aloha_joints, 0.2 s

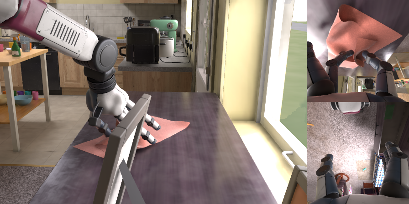R joints 143 -6 53 80 -27 -72 -33, 454 73 1229, 0 0 -100, 0 100 0, 126, tips 0 -75 145, 23 74 147, 0 74 147, -23 74 147. L joints -46 132 76 105 57 -41 -68, -141 703 1084, -41 9 -91, -22 -98 0, 21, tips 0 20 145, 23 -103 129, 0 -18 147, -23 -103 129. Torso joints 291. Camera 606 828 1382, -96 -4 -28, -4 100 1
[-0.810, 2.297, 1.332, 1.831, 0.990, -0.715, -1.188, 0.16, 0.000, 0.020, 0.145, 0.023, -0.103, 0.129, 0.000, -0.018, 0.147, -0.023, -0.103, 0.129, 2.494, -0.111, 0.920, 1.403, -0.471, -1.264, -0.578, 1.00, 0.000, -0.075, 0.145, 0.023, 0.074, 0.147, 0.000, 0.074, 0.147, -0.023, 0.074, 0.147, 0.291]

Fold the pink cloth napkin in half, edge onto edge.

[-0.813, 2.294, 1.334, 1.821, 0.986, -0.720, -1.179, 0.10, 0.000, 0.015, 0.145, 0.023, -0.103, 0.129, 0.000, -0.013, 0.147, -0.023, -0.103, 0.129, 2.494, -0.111, 0.920, 1.403, -0.471, -1.264, -0.578, 1.00, 0.000, -0.075, 0.145, 0.023, 0.074, 0.147, 0.000, 0.074, 0.147, -0.023, 0.074, 0.147, 0.291]
